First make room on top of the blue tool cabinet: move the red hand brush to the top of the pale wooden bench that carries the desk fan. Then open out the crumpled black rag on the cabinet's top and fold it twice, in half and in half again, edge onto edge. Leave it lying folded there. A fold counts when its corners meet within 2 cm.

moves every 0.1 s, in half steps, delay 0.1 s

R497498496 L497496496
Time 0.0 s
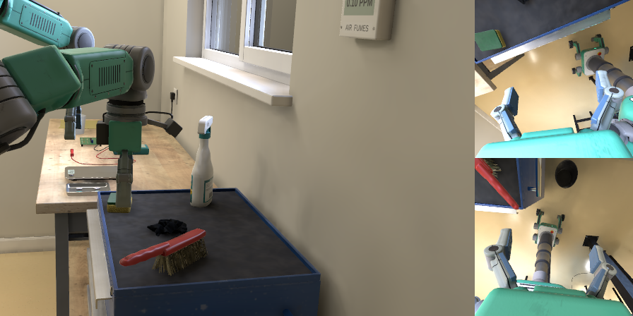C513 R454576480500600500515500401116e427527399 L404571580500600500515500401116e360497509

hold
R500498496499502497500
R504498493499506493500
R506500492498510490500
R508500488499514488500
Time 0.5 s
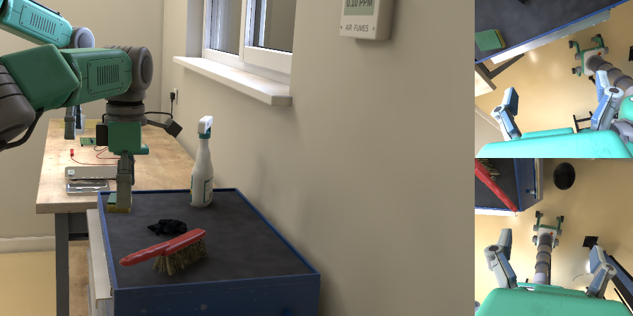C513 R455576479504600499511498401116e426526399 L404571580500600500515500401116e360497509

R511500488499518484500e497494494
R515500483499520479500e496494491
R518500482499522477500e493490492
R519500481500526473500e489486490
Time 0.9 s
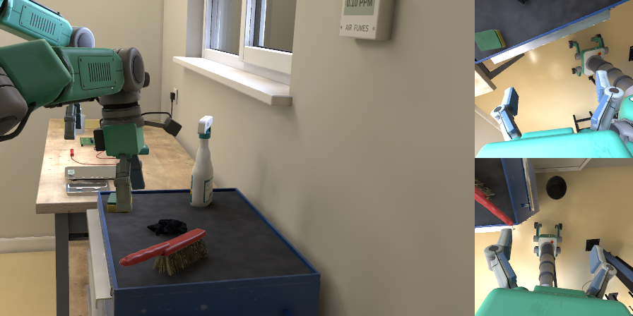C513 R459577476518598496495497400116e424523397 L404571580500600500515500401116e360497509

R522498480505528469500e489482487
R524496479507528465500e485482485
R526490480512528464500e483482485
R531488484518526462500e484482483
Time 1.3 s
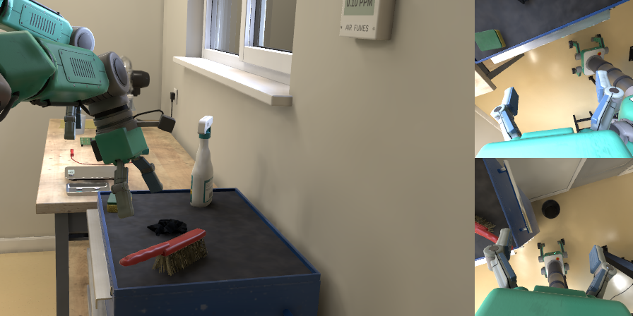C513 R464577472541591495474506404116e420519393 L404571580500600500515500401116e360497509

R534482491524522458500e483480480
R535474502532516456500
R534464522541506456500
R528454546548490460500e490490477
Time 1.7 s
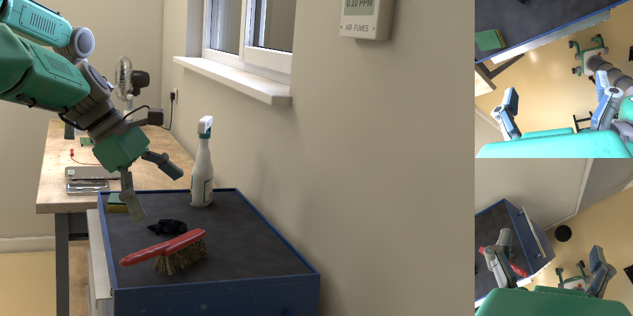C513 R473572474568573508470538413116e417515388 L404571580500600500515500401116e360497509

R519442568551474463500e494496477
R503434585548460469500e501502480
R487430595543446473500e506506480
R466428595538438475500e509510482
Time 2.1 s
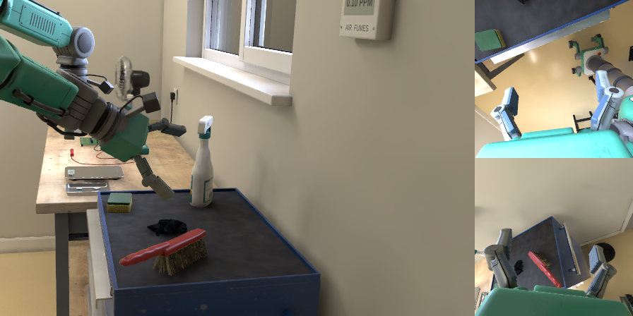C513 R474558492574545550505570429116e416514384 L404571580500600500515500401116e360497509

R446434587530434477500e513514484
R430442574522432480500e515518483
R419454560515430481500e517520484
R412470540505430482500e517520484
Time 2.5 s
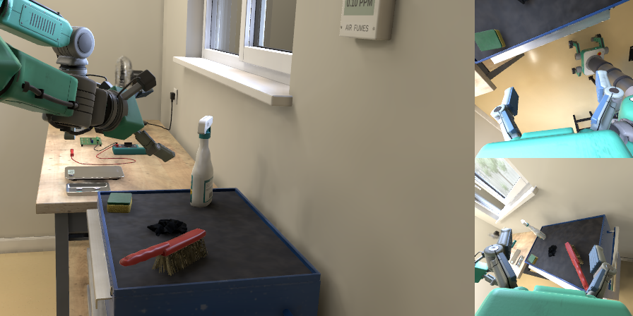C513 R460547509544524587547576455116e417516381 L404571580500600500515500401116e360497509

R408488522498432483500e517518484
R409504502490434484500e515518485
R416526484480438483500e515520485
R429538468473444482500e514518487
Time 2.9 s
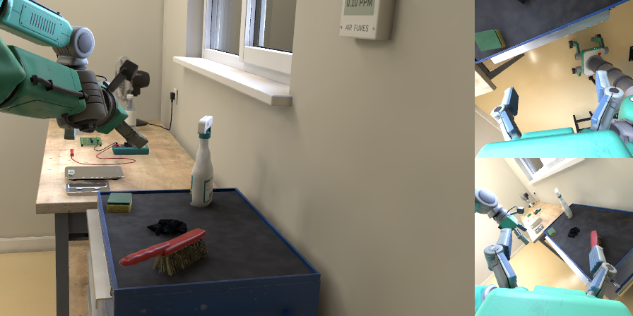C513 R441548511502529596572566479116e419519378 L404571580500600500515500401116e360497509

R445550454466450482500e513516489
R461558441461456484500e512516490
R477564432457462482500e512516490 L498498499
R493564422456468481500e512514490
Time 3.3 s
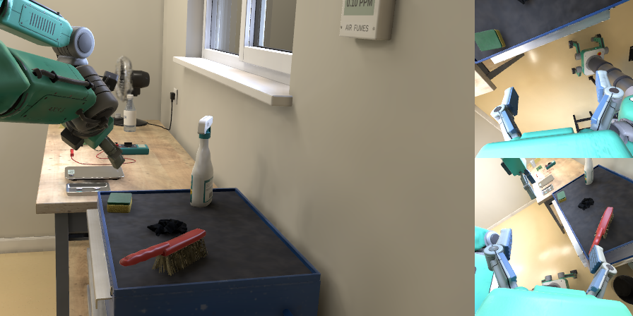C513 R432562499477556580585551488116e421521374 L404571580500600500515500401116e360497510

R508562416453476482500e511514492
R517558414451482481500e509512496
R527550413453486482500e506510497
R535540415456492481500e506510497
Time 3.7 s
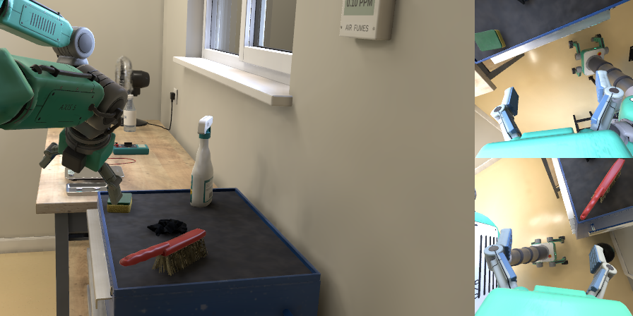C513 R436575480477582552593535486116e422523371 L404571580500600500515500401116e361497510

R539532416456496481500e508510497
R539524421459498483500e507508499
R538518427464502483500e505508498
R537512433467504485500e505508498
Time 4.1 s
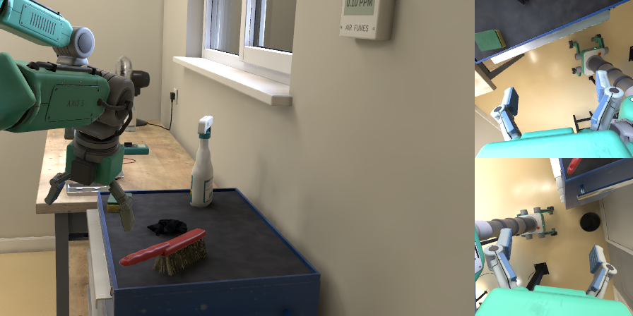C513 R444582462488596524596517478116e423525369 L404571580500600500515500401116e361497510

R532504442471504487500e506508501
R528500451475504487500e505506503
R522500462480502490500e504504502
R516498470486502493500e504504502
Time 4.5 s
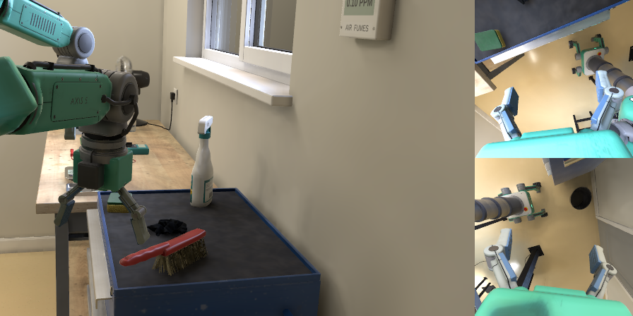C513 R451583451497600505596504473116e423526369 L404571580500600500515500401116e361497510

R511496479489502494500e504504502
R505496487493502496500
hold
hold
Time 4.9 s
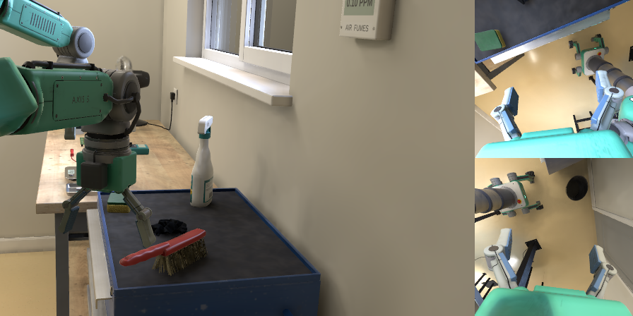C513 R453583448500600500596500472116e423526368 L404571580500600500515500401116e360497510

hold
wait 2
R496494500
hold
hold
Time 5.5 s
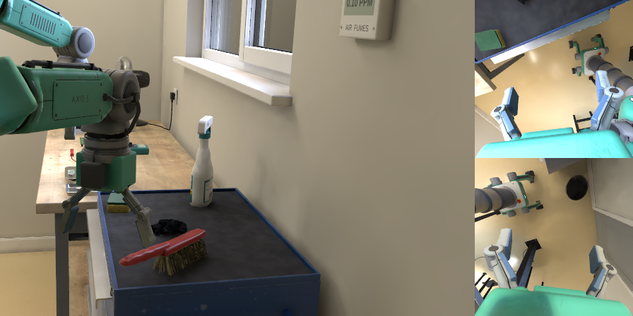C513 R453583448500600500596500472116e423526369 L404571580500600500515500401116e361497510

hold
L505502494501496498500
L517506489502492496494e504500502
L532514481502484496500e500498509
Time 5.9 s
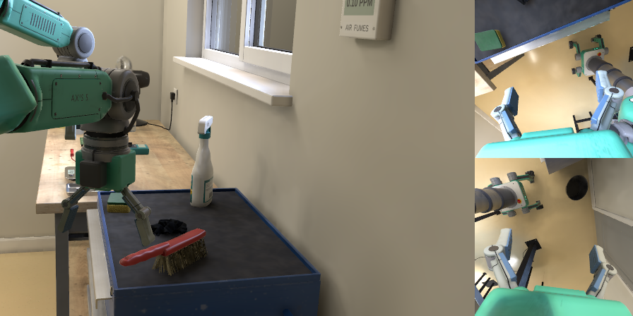C513 R453582448500600500596500472116e423526369 L406572579501600500517500402116e361497509

L548520473503478495488e508504502
L563528465505472491500e514506498
L575532460504466488494e515504506
L578536457504464488500e517504511
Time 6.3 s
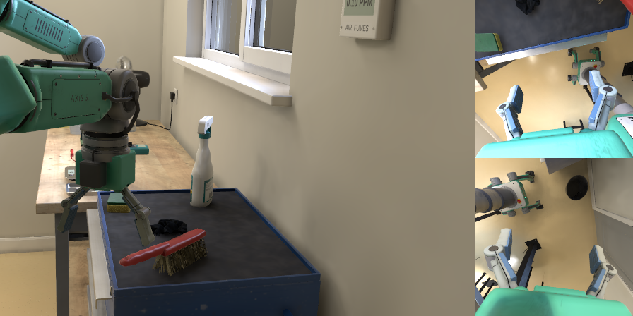C513 R453582448500600500596500472116e423526369 L418578573505600504535502407100e362498509

L578538457504466488495e523506512
L578538459506468489500e529508513
L575540460506468489497e535510516
L573546459505472491500e543516518
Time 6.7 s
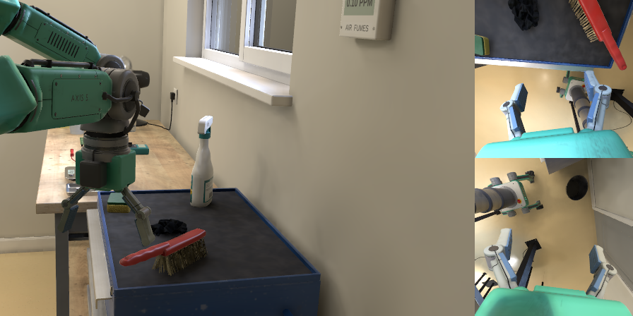C513 R453582448500600500596500472116e423526369 L436587563511599510558502419090e368499512

L572548461504476493497e550522517
L571552463504478493500e554526517
L570552464505478494497e558530514
L570552464505478494500e562536512
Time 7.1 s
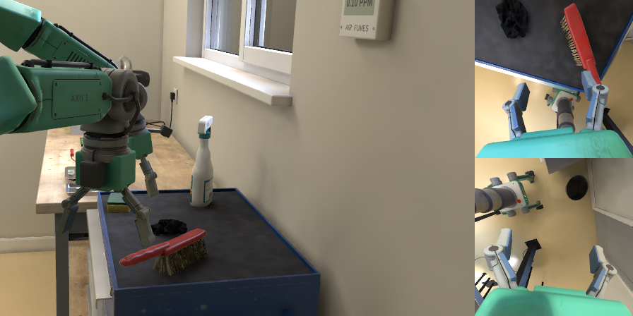C513 R453583448500600500596500472116e423526368 L452598555513598515573501431084e379505514

L568552465505480494500e560542511
L559546470504482493500e554542510
L548538473503484495500e547536509
L532524483502490496500e535528507
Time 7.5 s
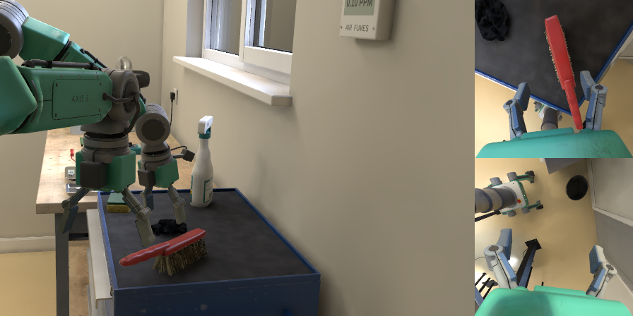C513 R453583448500600500596500472116e423526368 L467610547514597521582501443084e390513516

L519514490501494498497e522520505
hold
L500498500501500498500
hold
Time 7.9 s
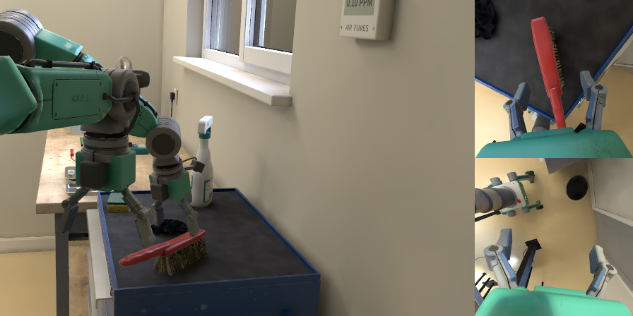C513 R453583448500600500596500472116e423526368 L471613545513597522585500447084e392515516

hold
hold
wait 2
L496496503
L494494503
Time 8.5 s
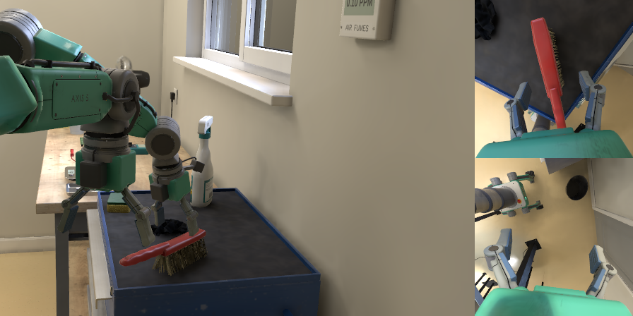C513 R453583448500600500596500472116e423526368 L471613545514596522585500447081e392515516

L494494503
hold
hold
L498504504
L499512506e513508518
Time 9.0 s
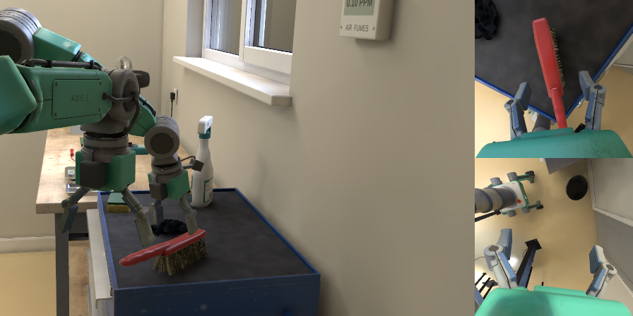C513 R453583448500600500596500472116e423526368 L470612545514596522585500447081e392515516

L500524509e519512528
L502534513e524518524
L502546517
L503550520
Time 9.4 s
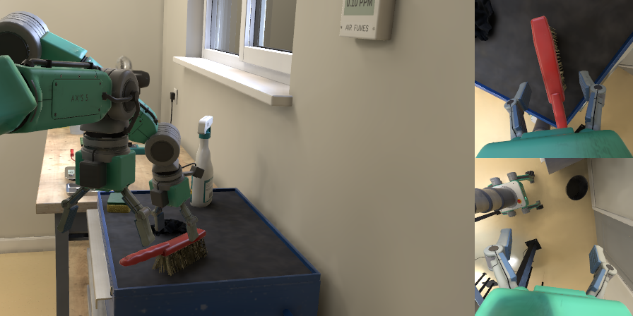C513 R453583448500600500596500472116e423526368 L471619547514597522585500447081e396517521

L502548517
L502538513498500499500
L500526509
L496514507500500500460
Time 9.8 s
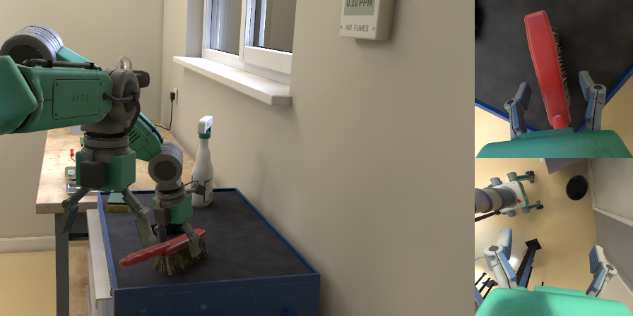C513 R453583448500600500596500472116e423526368 L472629551514597522585500447081e401522523

L496506503500500500460
L497500501500500500460
hold
L499498502
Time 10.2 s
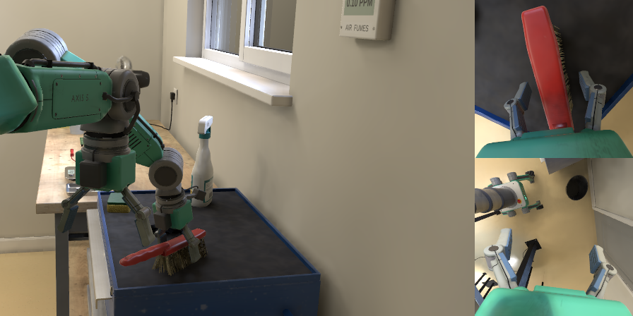C513 R453583448500600500596500472116e423526368 L472631551513597522585500447077e401523523

L499498502501500498460
L497498501501500498460
L496496498500500500470
hold
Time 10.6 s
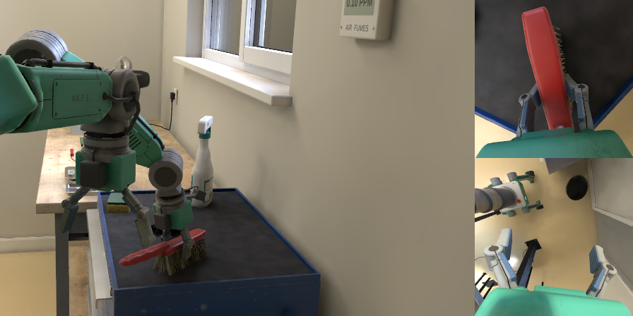C513 R453583448500600500596500472116e423526368 L472631551514597522585500447026e401523523

hold
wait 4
L498496499
hold
hold
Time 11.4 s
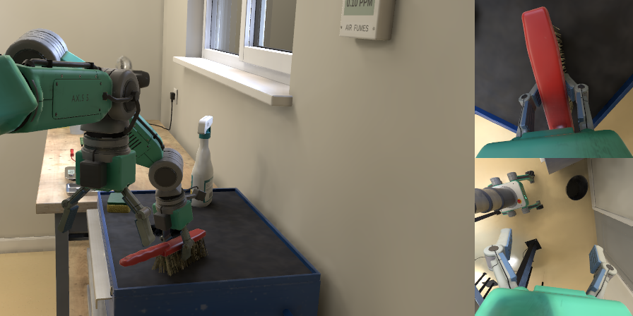C513 R453583448500600500596500472116e423526368 L472631551514597522585500447026e401523523

hold
L497486501
L496472500
L494452499
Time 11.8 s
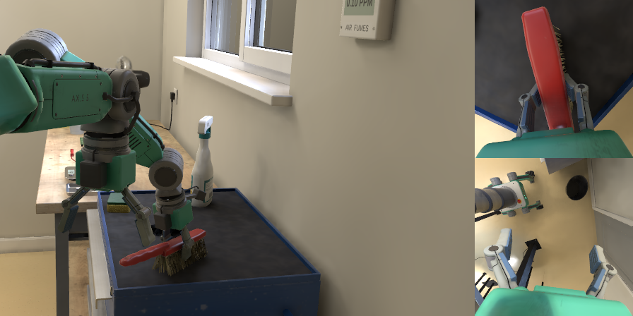C513 R453583448500600500596500472116e423526368 L472630551514597522585500447026e400522523

L489436499500502500500
L477428501500510500500
L462428503500520500500
L443436506500534500500
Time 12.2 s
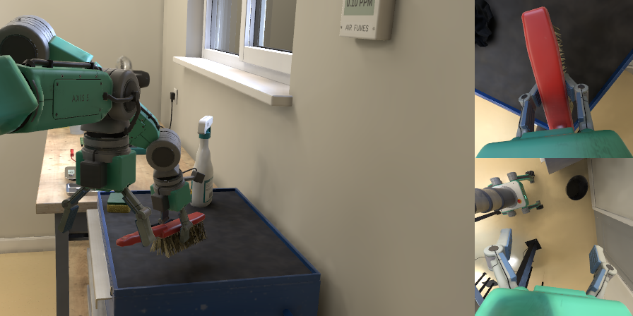C513 R453583448500600500596500472116e423526368 L469617551515596521581500442026e391512524

L426448509499546502500
L413456511497554501500
L409462511499558502500
L414468509499556502500
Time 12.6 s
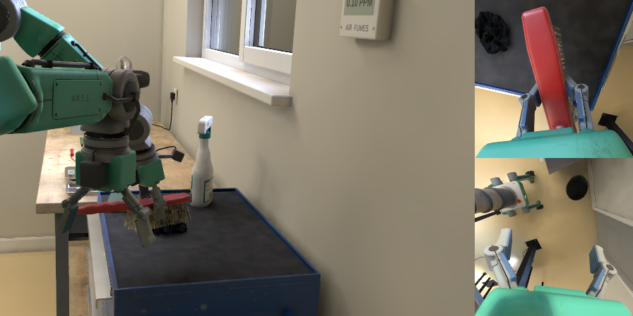C513 R453583448500600500596500472116e423526368 L453606553522597514555500417026e372499536

L427472507499548502500
L450478506500532500500
L469486504500520500500
L486492502
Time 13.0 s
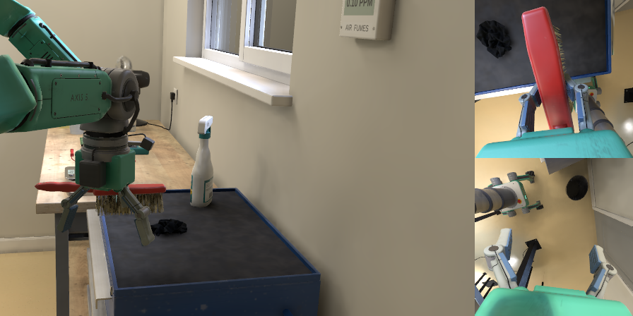C513 R452582448500600500596500472116e423526368 L439601555526596506527499404026e359494547

L496494498501502503500
L499496497
hold
hold
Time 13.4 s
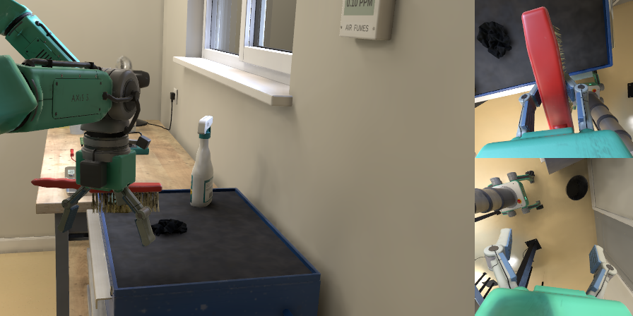C513 R453583448500600500596500472116e423526368 L438601555525597506524500403026e359494548

hold
hold
L497496496
hold
hold
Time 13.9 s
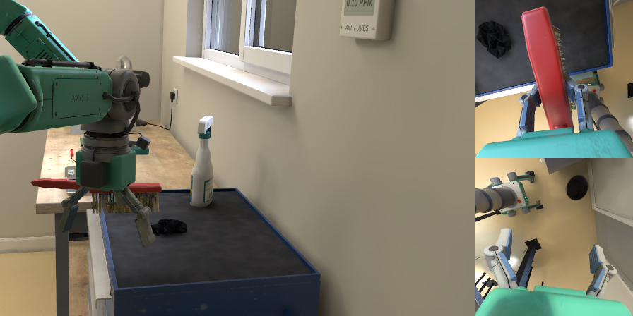C513 R453583448500600500596500472116e423526368 L438601555525597506524500403026e359494547

hold
B500502500
B501509502
B503519504
B505530505
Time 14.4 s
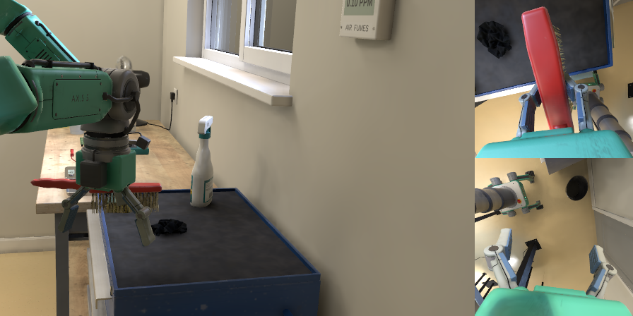C513 R453583449500600500596500472116e424526373 L438601556525597507524501403026e358494551

B506539507
B507547508
B508554510
B509558511
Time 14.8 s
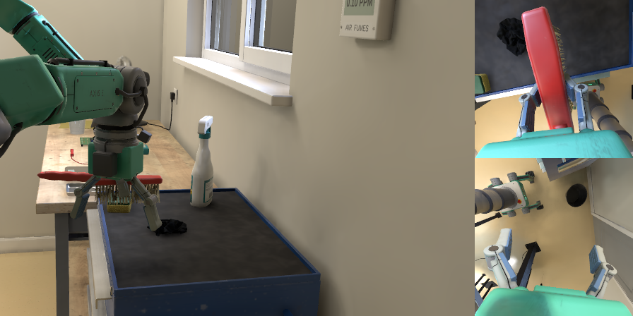C513 R453583472500600500597500475116e426525397 L435601578525597507527500404026e355495574

B510561511
B510564512
B510565512
B510565512
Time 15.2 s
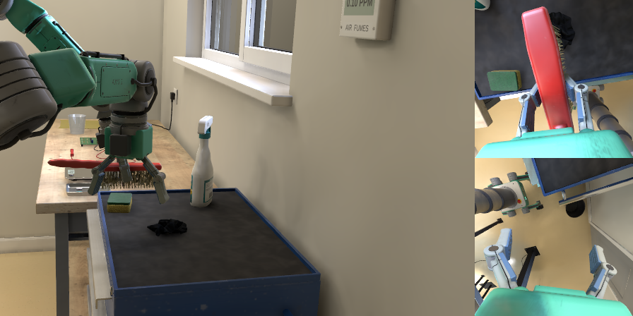C513 R452583505500600500598500478116e428526428 L431601610524597508530500405026e351494602

B509563512
B509559511
B508554510
B508548509
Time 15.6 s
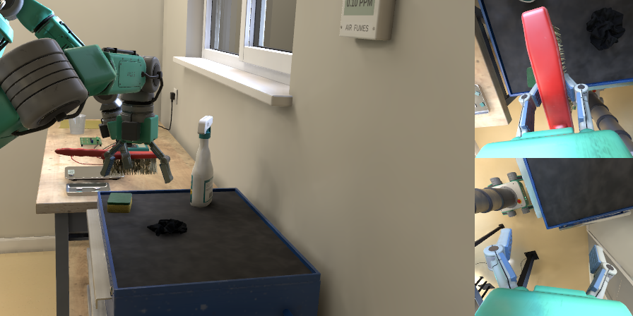C513 R450582537500600500598500481116e428526457 L425601641524597508533500406026e346494629

B506540508
B505531506
B503522504
B502512502
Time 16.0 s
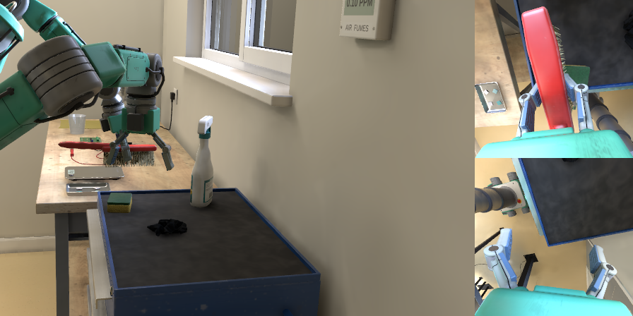C513 R448582557500600499599500484116e428526472 L421602660524597508535499406026e343494643

hold
hold
hold
hold
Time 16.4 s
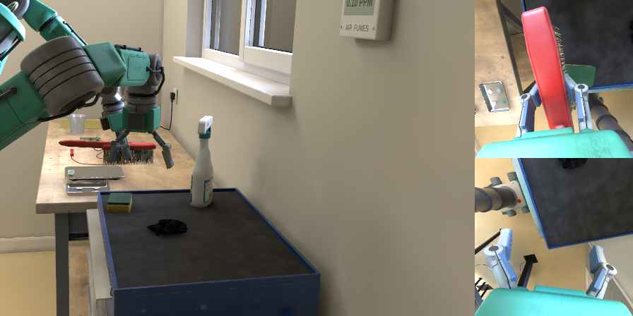C513 R448583557500600500599500484116e429526473 L421601660524597509536500407026e343494643

hold
hold
hold
hold
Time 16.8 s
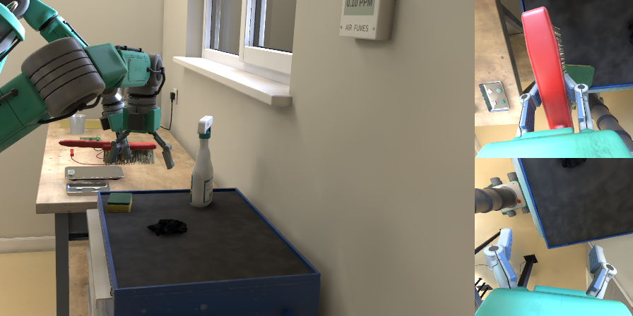C513 R448583557500600500599500484116e428526475 L421601661524597509536500407026e343494645

hold
hold
R502502501500498500497 L499496509
R504506508500496500488 L502498526
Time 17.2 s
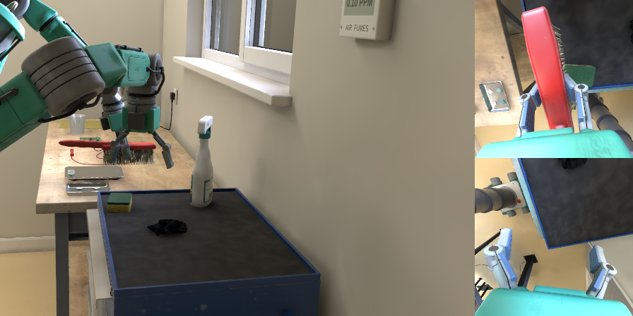C513 R448583558500600500599500484116e429526475 L421601661524597509536500407026e343494645

R509512516503494499500 L505500549500502500500
R515520525504490501476 L509500572500504500500
R519526532504486501500 L512502593500504500500
R523530537503484499476 L514504607501504498500
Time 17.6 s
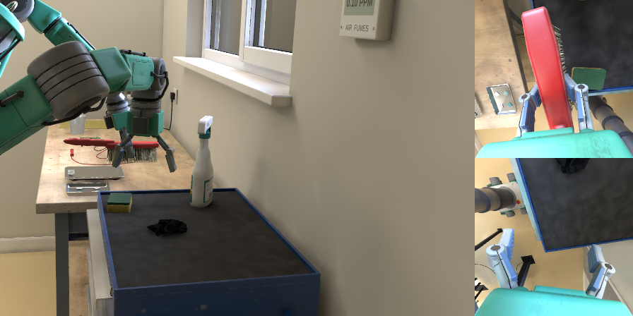C513 R451587562499600502600501490093e431529479 L423602674524597508534500406026e344498657

R523532537503484499500 L514506611501506498500
R523532537504486501486 L514506611
R524534536504486501500e522538535 L518510609503504499500
R524538536506484499487 L525514602503506499500
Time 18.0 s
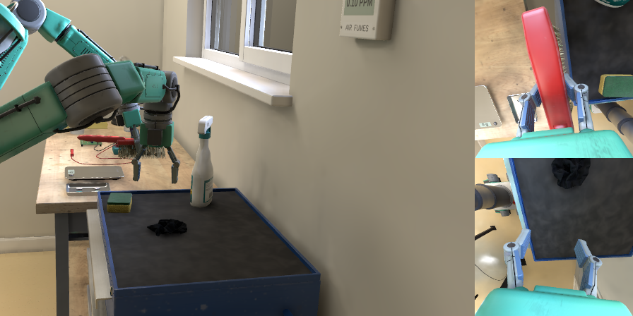C513 R457594571499600504600501502066e436535487 L427605699525597507530499405026e346507673

R525540534506482499500 L533522597501506498500
R523540533506482499486 L539528595501508498500
R524542536507484500500 L543534593503508499500
R524544536507484500488 L546536589503506499500
